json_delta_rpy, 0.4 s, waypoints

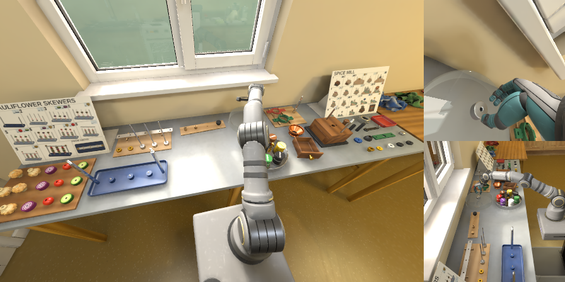R 665 -227 103, -1 -1 -100, 86 -51 0, 28, tips 12 19 105, 17 60 106, 4 60 105. Base. Camera 17 142 635, 64 -13 -75, -20 -98 0

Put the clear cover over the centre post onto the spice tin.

{"arm": {"position": {"x": 5.3, "y": -0.1, "z": -9.8}, "rotation": {"roll": 0.2, "pitch": -0.4, "yaw": 1.1}, "thumb": {"thumb_x": 0.1, "thumb_y": -0.1, "thumb_z": -0.6}, "index": {"index_x": 0.0, "index_y": -0.1, "index_z": 0.0}, "middle": {"middle_x": 0.0, "middle_y": 0.2, "middle_z": -0.2}}, "base": {"forward": 0.0, "left": -0.1, "turn_left": 0.0}}
